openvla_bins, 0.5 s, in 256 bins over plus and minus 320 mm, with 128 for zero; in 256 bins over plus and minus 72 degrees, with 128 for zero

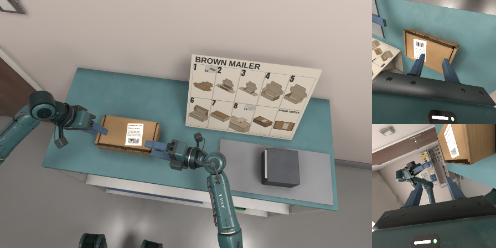R -110 81 809, -95 -17 26, 14 52 85, 60. L -296 25 847, 43 36 83, -89 1 46, 44. Base. Camera 938, 0 -38 -93

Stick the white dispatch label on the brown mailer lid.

128 128 128 128 128 128 139 100 123 113 128 128 128 185 128 128 128
